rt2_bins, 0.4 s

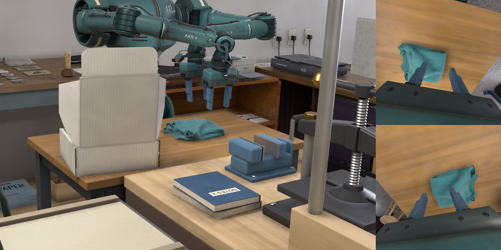R 480 33 109, -11 4 -99, -3 -100 -3, 55. L 363 36 108, 11 2 -99, 4 100 2, 55. Base. Camera 1969 -1110 561, -79 55 -27, 56 83 4

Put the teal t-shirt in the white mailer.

0 128 137 126 124 128 128 126 128 137 126 123 129 127 127 128 128 128
